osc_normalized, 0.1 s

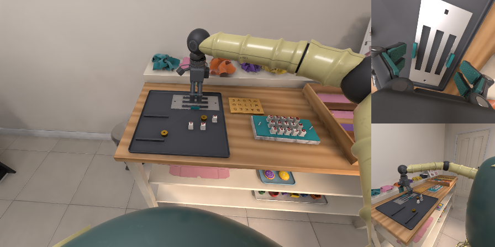R 713 217 894, 0 0 -100, 95 32 0, 112. Camera 124 30 1353, 63 26 -73, 37 -93 0

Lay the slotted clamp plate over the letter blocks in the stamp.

[-0.002, -0.002, -0.051, 0.000, 0.000, 0.000, -1.00]
